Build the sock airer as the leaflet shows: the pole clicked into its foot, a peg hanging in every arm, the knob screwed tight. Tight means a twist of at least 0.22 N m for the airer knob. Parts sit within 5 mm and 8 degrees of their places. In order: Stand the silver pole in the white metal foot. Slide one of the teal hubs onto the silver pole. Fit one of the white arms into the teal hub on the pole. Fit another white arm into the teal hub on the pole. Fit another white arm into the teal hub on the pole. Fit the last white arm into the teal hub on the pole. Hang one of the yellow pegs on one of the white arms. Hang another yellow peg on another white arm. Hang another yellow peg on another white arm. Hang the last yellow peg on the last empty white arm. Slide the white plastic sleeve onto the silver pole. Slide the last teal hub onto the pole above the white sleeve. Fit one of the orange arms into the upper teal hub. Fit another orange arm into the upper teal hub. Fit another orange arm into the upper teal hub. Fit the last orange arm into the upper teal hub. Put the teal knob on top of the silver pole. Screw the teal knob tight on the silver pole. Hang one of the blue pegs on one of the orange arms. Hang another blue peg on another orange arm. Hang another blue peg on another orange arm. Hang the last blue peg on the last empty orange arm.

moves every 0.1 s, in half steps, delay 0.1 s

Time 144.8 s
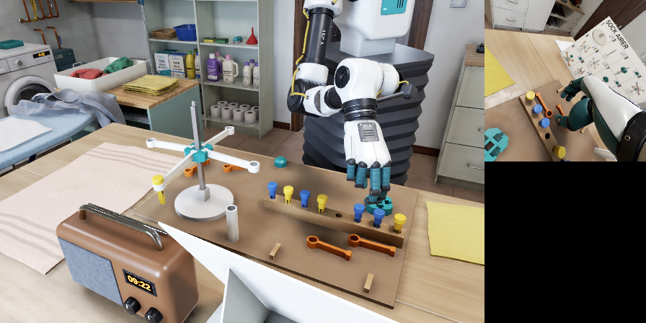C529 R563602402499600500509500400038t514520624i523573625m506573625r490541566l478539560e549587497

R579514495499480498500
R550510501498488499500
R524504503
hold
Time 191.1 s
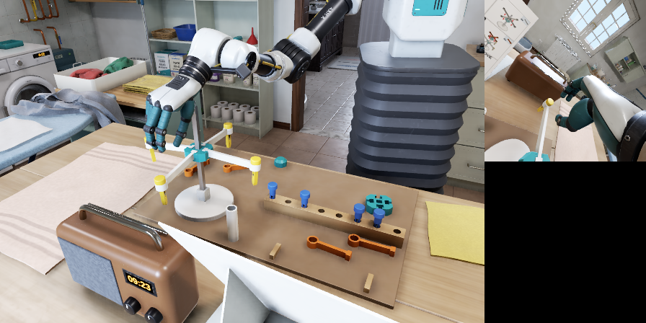C529 R464580415476596484451474417038t515520624i524573625m506573625r490540566l479539560e534563503

R614562470524482470500
R600578482521486471500
R579582487515488477500
R545568495510492488500
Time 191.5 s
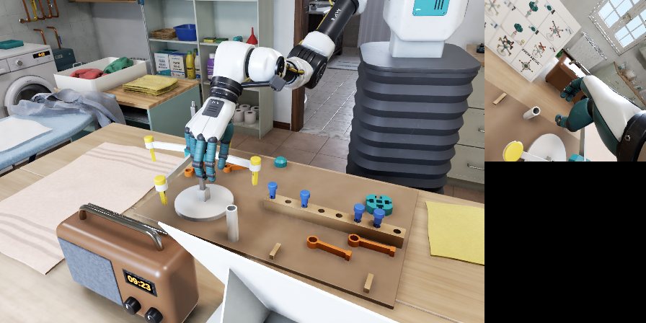C529 R486595409496600498458496409038t515520624i524573625m506573625r490540566l479539560e542565496

R521550498504494495500
R506524502501498498500
hold
hold
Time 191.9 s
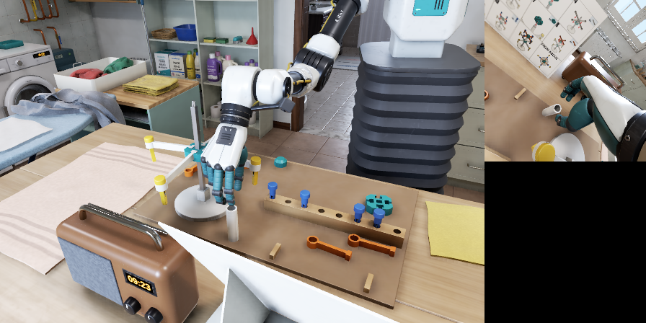C529 R490604408500600501461500408038t515520624i524573625m506573625r490540566l479539560e544565496

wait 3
R501496502
hold
hold
R502496501
hold
hold
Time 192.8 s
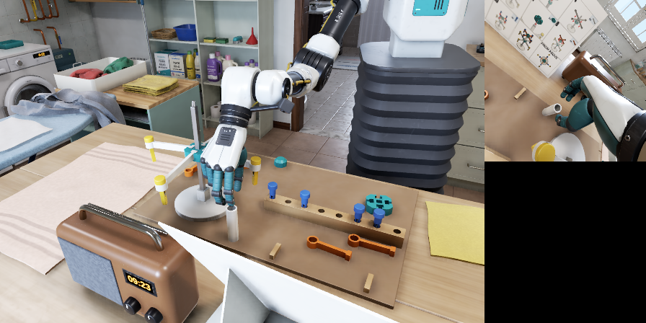C529 R489604408500600500461500408038t515520624i524573625m506573625r490540566l479539560e544565495

R500512500
R498528499
R498540499
R499538498498500499500
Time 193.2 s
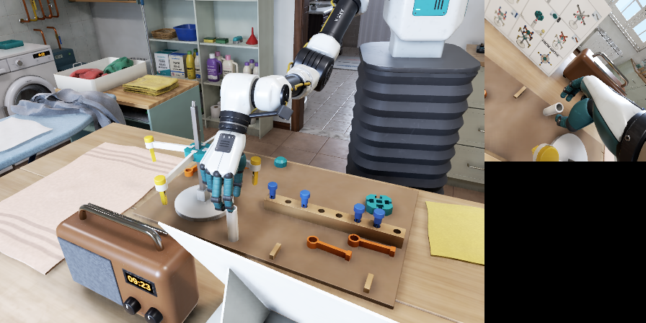C529 R489609408500600501461501408038t515520624i524573625m506573625r490540566l479539560e544565495

R499532498
R498522499
R499510502
hold
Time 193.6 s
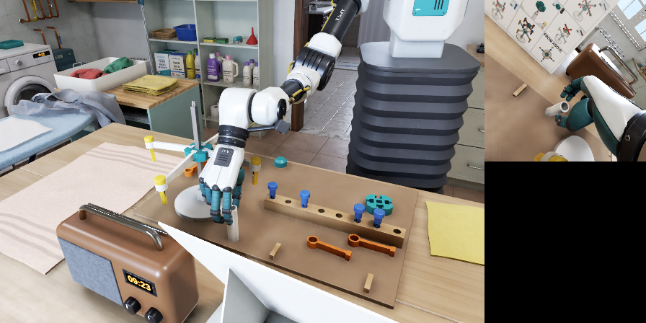C529 R488615407500600500461500408038t515520624i524573625m506573625r490540566l479539560e545564493

R503496503
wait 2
Rt500504500i500495500m500496500
hold
Rt500504500i500495500m500496500
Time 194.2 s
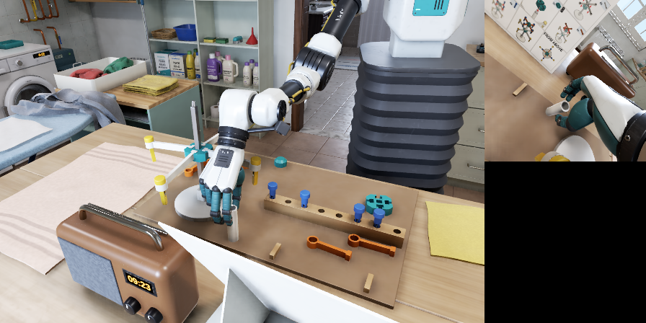C529 R488615407500600500461500408034t515522624i524571625m506572625r490540566l479539560e545564494

Rt500504500i500495500m500496500
Ri500495500m500496500
Rt500503500i500495500m500496500
Rt500503500i500495500m500496500
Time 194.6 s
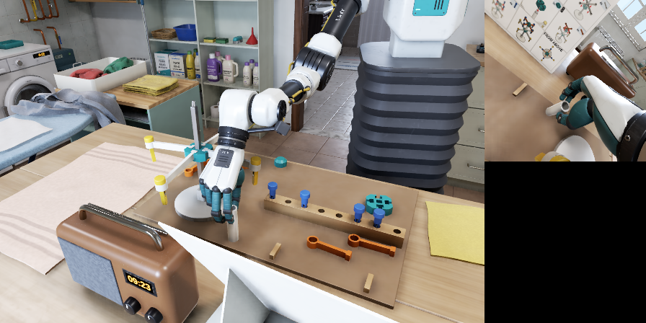C529 R488615407500600500461500408024t515526624i524564625m506567625r490540566l479539560e545564494

Rt500504500i500495500m500496500
Rt500504500i500494500m500496500
Rt500499500i500500499m500496500
Ri499500499m500496500
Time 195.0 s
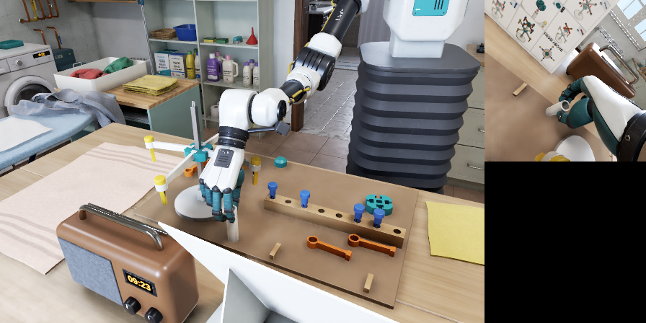C529 R488615407500600500461500408019t514528625i524561626m506562625r490540566l479539560e545564494

Rm500495500
Rm500495500
Rt501506499i500499500m500500499
Rt501512497i500496499m500499498r500500498l500500498
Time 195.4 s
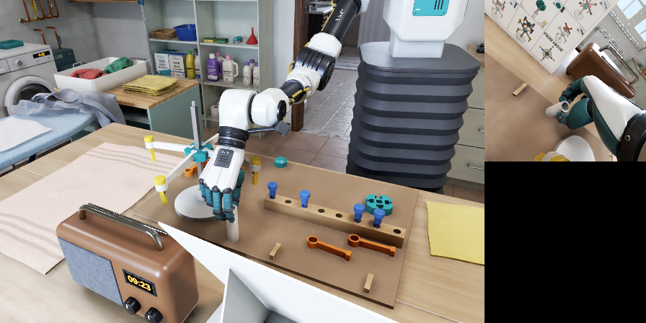C529 R488615407500600500461500408019t515525624i523561625m506558626r490540566l479539560e545564494

Rr500500497l501500497
Rt500510498m500496498
Rt500510498i499494498m499494498r500500497l501501497
Rr500500497
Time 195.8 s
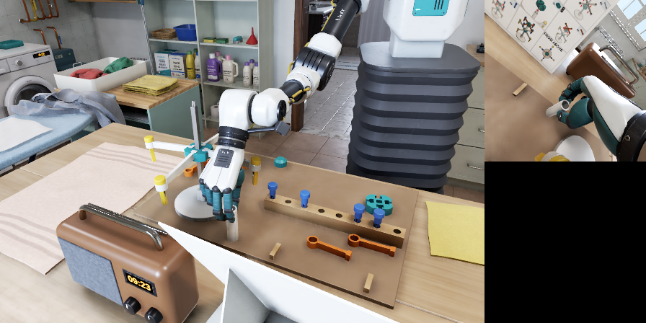C529 R488615407500600500461500408017t515529624i524561625m507560625r490540563l479539557e545564494

Rt501510498l501500498
Rm500495498r500500497l500500498
hold
Rr500501497l500500498
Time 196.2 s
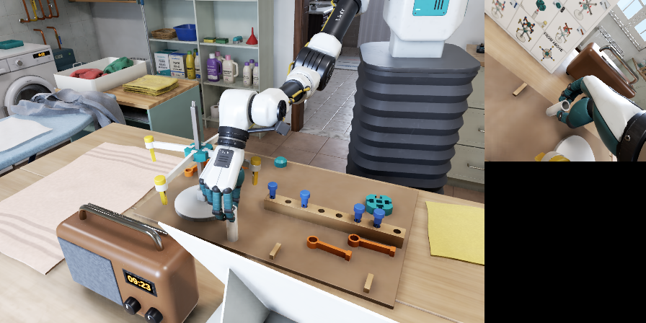C529 R488615407500600500461500408016t515529624i524561625m506559625r490540560l479540554e545564494

R504486501
R504468501l500501498
R501448502
R498438506m500496498r500501499
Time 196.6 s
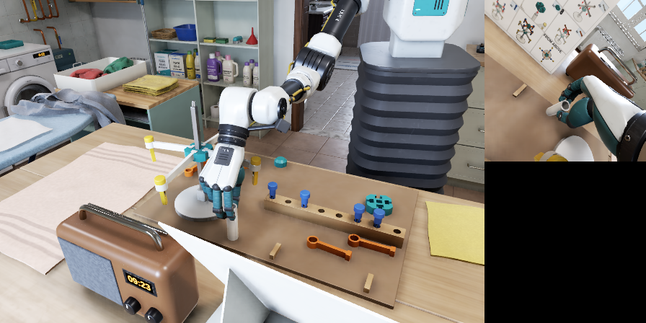C529 R488612407500600500461500408016t515529624i524561625m506559625r490540558l479540552e544564494

R493424515
R486408525
R478390537t501511497m500495498r499501499l500501499
R478382545498502499500t501512497i498494498m500494498
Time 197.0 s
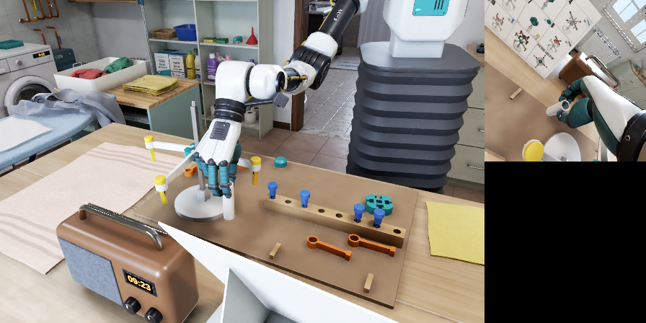C529 R486596411500600500461500408016t515529624i524561625m506559625r490541557l478541551e539563497

R478378552t501514496i498493498m500494497r499501499
R475382553t501515496m500493497r500501499
R473382554501502498500
R470382556r500501500
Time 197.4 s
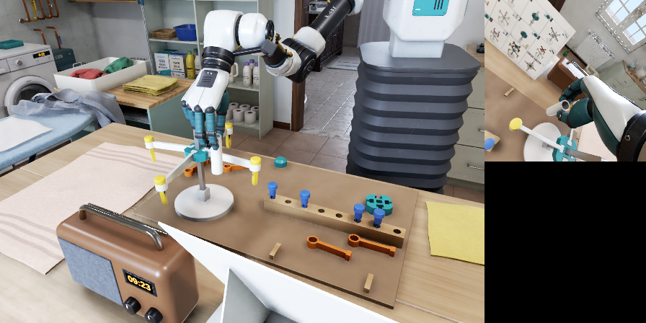C529 R480572421500600499460499408016t515529624i523561625m506559625r490542556l478542551e529557503

R469384560499502498500
R470388564
R472396565t501513497m499494498
R474406559501500498500t500511497i499494498m499495498
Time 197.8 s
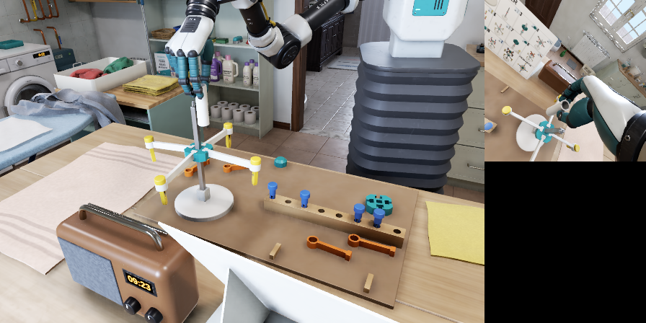C529 R474550433501600498459498409016t515529624i523561625m507559625r490543556l478542550e519547510

R477436547t500509497i499495498m500496498
R485478535
R493510523
R499526510
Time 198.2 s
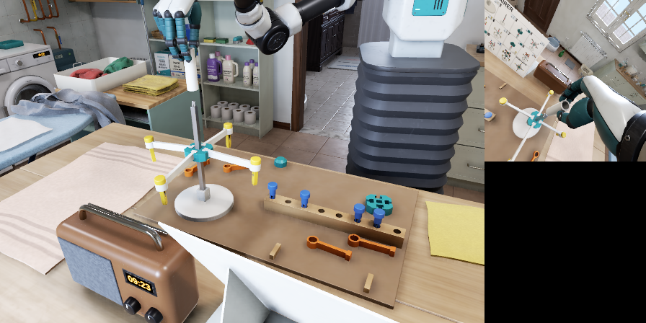C529 R469541442502600498459499409016t515529624i523561625m506559625r490543556l478542550e514543516

R501524502
R504512501
hold
hold
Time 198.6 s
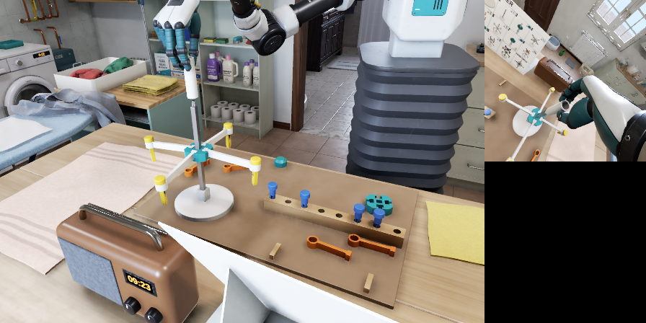C529 R469545442502600498459499409016t515529624i523561625m506559625r490543556l478542550e514544518

hold
hold
R502500499
R503504497
R503508497501502502500
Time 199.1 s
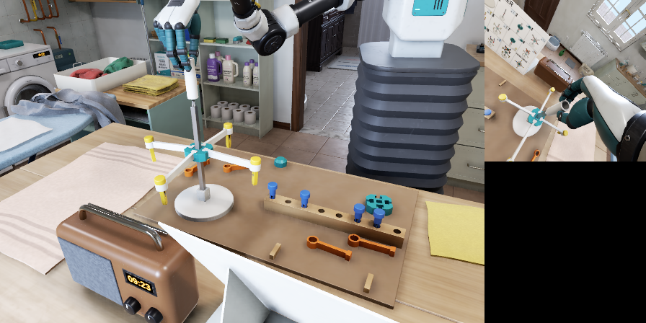C529 R469546442502600498459499409016t515529624i523561625m506559625r490543556l478542550e514544518

R504508501
R506506502
R503506503
R504506501
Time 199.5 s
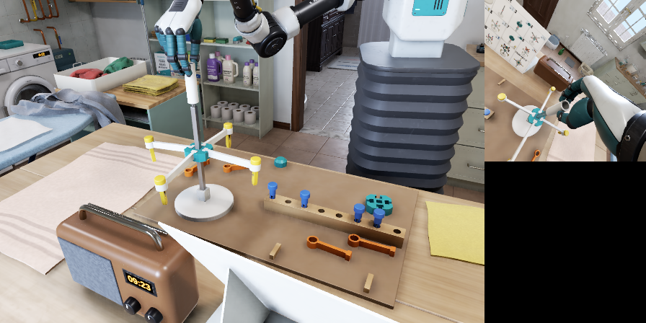C529 R469548442501600499458499409016t515529624i523561625m506559625r490543556l478542550e515546518

R504506501
R504506501
R503508503
R503508503
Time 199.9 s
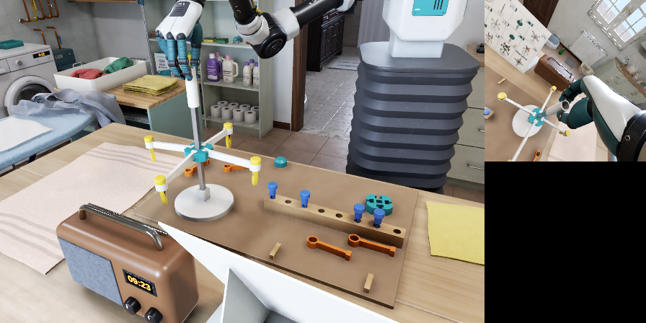C529 R469550442501600499458499409016t515529624i523561625m506559625r490543556l478542550e515547520

R503508503
R504508501
R504506499
hold
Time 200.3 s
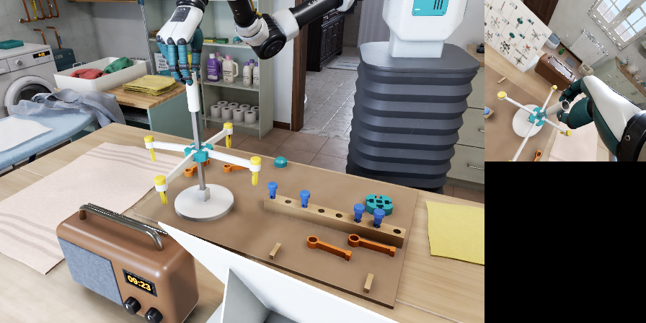C529 R469553442501600499458499409016t515529624i523561625m506559625r490543556l478542550e515548521

R504498501
hold
hold
R503514503
R503534503
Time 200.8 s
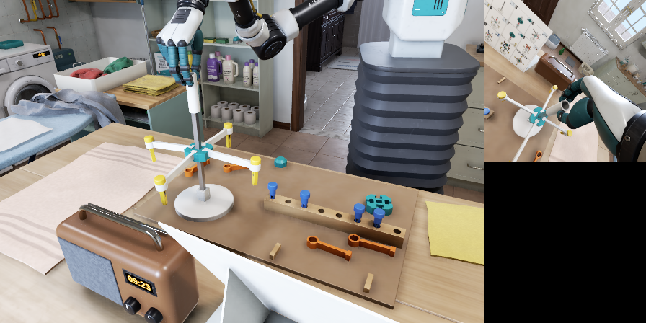C529 R469553442501600499458499409016t515529624i523561625m506559625r490543556l478542550e515548522

R504550501
R504552501
R503552503
R503548505
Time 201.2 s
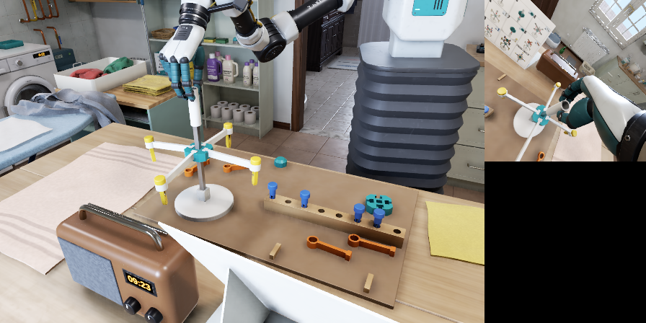C529 R469564442501600499458499409016t515529624i523561625m506559625r490543556l478542550e515552526

R503544505
R503538505
R503530503t500510498m499495498
R504520501i499494498
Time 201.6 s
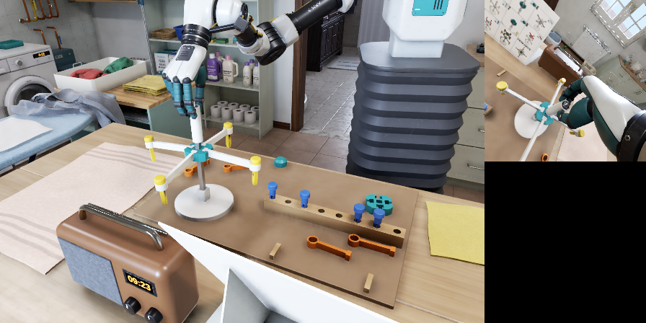C529 R469573442501600499458499409016t515529624i524561625m506559625r490543556l478542550e516555530

R504510501t500511497i499493498m500494497
Rt500509498i499494499m500495498
hold
hold
